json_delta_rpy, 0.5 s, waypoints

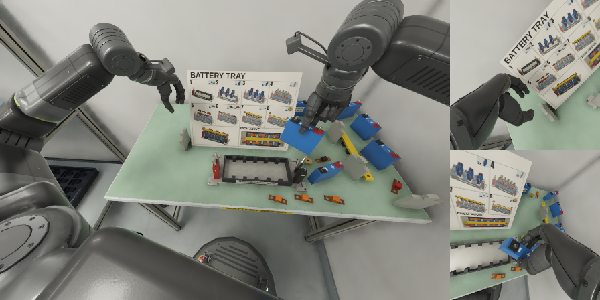R 458 -72 232, -29 11 -95, 88 -35 -31, 22, tips 14 27 124, 24 64 125, 3 64 126, -10 43 56, -22 42 51. L 456 342 215, 0 0 -100, -100 0 0, 36, tips 15 -21 124, 24 -72 125, 6 -72 126, -10 -40 66, -21 -39 59. Base. Head 20 48. Camera 98 28 525, 57 22 -79, 33 -94 -2

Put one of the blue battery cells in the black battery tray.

{"right": {"position": {"x": -10.9, "y": 16.2, "z": 3.6}, "rotation": {"roll": 0.0, "pitch": 0.0, "yaw": -22.0}, "grip": 0.07, "thumb": {"thumb_x": 3.3, "thumb_y": 35.7, "thumb_z": -15.8}, "index": {"index_x": -2.9, "index_y": -19.9, "index_z": -8.0}, "middle": {"middle_x": 2.0, "middle_y": -18.7, "middle_z": -9.8}, "ring": {"ring_x": -0.1, "ring_y": 0.3, "ring_z": -0.2}, "little": {"little_x": 0.5, "little_y": -0.4, "little_z": 0.3}}, "left": {"position": {"x": -0.3, "y": -0.5, "z": 0.8}, "rotation": {"roll": 0.0, "pitch": -0.1, "yaw": 0.0}, "thumb": {"thumb_x": 0.1, "thumb_y": -0.4, "thumb_z": 0.0}, "index": {"index_x": 0.1, "index_y": 0.5, "index_z": 0.7}, "middle": {"middle_x": 0.0, "middle_y": -0.1, "middle_z": 0.0}, "ring": {"ring_x": 0.0, "ring_y": 0.0, "ring_z": -0.4}, "little": {"little_x": 0.6, "little_y": -0.2, "little_z": -0.3}}, "base": {"forward": 0.1, "left": -0.1, "turn_left": 0.0}}
